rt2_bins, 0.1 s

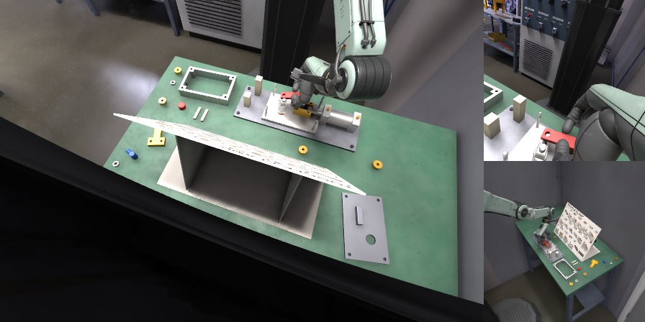R 511 128 887, 3 -32 -95, -99 -11 1, 5, tips 23 38 130, 24 69 131, 8 54 75, -13 51 68. Base. Camera 964 136 1405, -37 -14 -92, -33 94 -1

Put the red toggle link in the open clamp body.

0 128 128 127 128 128 129 255 128 128 128 128 128 128 128 128 128 128 128 128 128 128 128
